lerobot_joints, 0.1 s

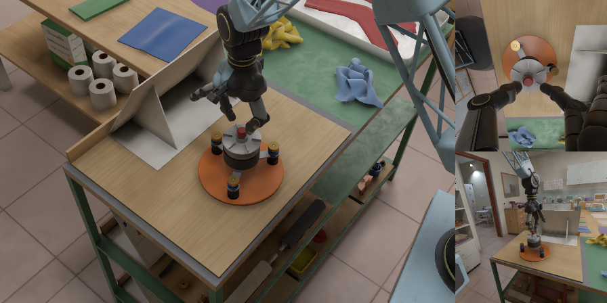R joints -1 31 -23 114 19 38 -20, 623 -171 199, 0 0 -100, 97 -23 0, 35, tips 0 -30 176, 30 125 157, 0 28 178, -30 122 159. Torso joints 630. Camera 212 578 1102, 33 -55 -77, -86 -51 0
{"j1.pos": -1.3, "j2.pos": 31.4, "j3.pos": -22.5, "j4.pos": 114.5, "j5.pos": 19.0, "j6.pos": 37.7, "j7.pos": -20.2, "grip.pos": 23, "thumb_x.pos": 0.0, "thumb_y.pos": -30.3, "thumb_z.pos": 175.6, "index_x.pos": 30.3, "index_y.pos": 124.6, "index_z.pos": 156.8, "middle_x.pos": 0.0, "middle_y.pos": 28.0, "middle_z.pos": 178.0, "ring_x.pos": -30.3, "ring_y.pos": 122.3, "ring_z.pos": 159.2, "t1.pos": 630.2}

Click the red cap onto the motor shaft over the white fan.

{"j1.pos": -0.9, "j2.pos": 33.1, "j3.pos": -22.1, "j4.pos": 111.9, "j5.pos": 19.2, "j6.pos": 38.6, "j7.pos": -19.9, "grip.pos": 23, "thumb_x.pos": 0.0, "thumb_y.pos": -30.0, "thumb_z.pos": 175.8, "index_x.pos": 30.3, "index_y.pos": 124.5, "index_z.pos": 156.9, "middle_x.pos": 0.0, "middle_y.pos": 28.1, "middle_z.pos": 178.1, "ring_x.pos": -30.3, "ring_y.pos": 125.8, "ring_z.pos": 155.7, "t1.pos": 630.2}
